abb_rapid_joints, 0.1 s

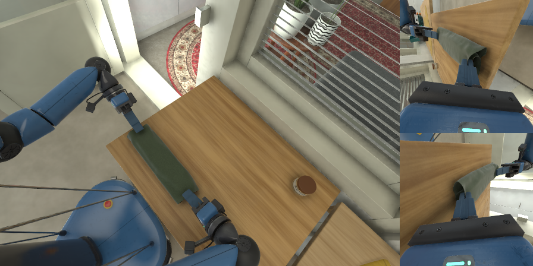R joints 22 -6 93 55 -107 -16, 375 -144 37, 0 84 -54, -4 54 84, 2. L joints 21 -5 93 55 -106 -15, 383 142 40, 0 -84 -54, 3 54 -84, 2. Torso joints 688. Base. Camera 293 -200 679, 35 27 -90, 76 -65 9
T_ROB_R: MoveAbsJ [21.5,-5.7,93.4,54.8,-106.7,-16.0], vmax, fine, tool0;
T_ROB_R: g_MoveTo 1.8;
T_ROB_L: MoveAbsJ [20.7,-4.7,93.0,55.2,-106.3,-14.6], vmax, fine, tool0;
T_ROB_L: g_MoveTo 1.7;
Set_torso [687.8];
Set_base [0.0,0.0,0.0];

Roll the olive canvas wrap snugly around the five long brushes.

T_ROB_R: MoveAbsJ [21.4,-5.9,93.5,54.8,-106.4,-16.1], vmax, fine, tool0;
T_ROB_R: g_MoveTo 16.8;
T_ROB_L: MoveAbsJ [20.4,-4.7,93.0,55.2,-106.4,-14.8], vmax, fine, tool0;
T_ROB_L: g_MoveTo 16.7;
